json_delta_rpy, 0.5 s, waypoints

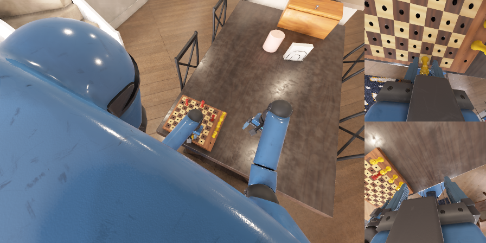R 531 -11 206, 0 0 -100, 0 -100 0, 94. L 362 238 58, 0 0 -100, 29 -96 0, 36. Camera 75 44 911, 32 31 -89, 69 -72 0

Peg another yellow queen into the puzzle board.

{"left": {"position": {"x": 5.6, "y": -6.0, "z": 55.4}}}
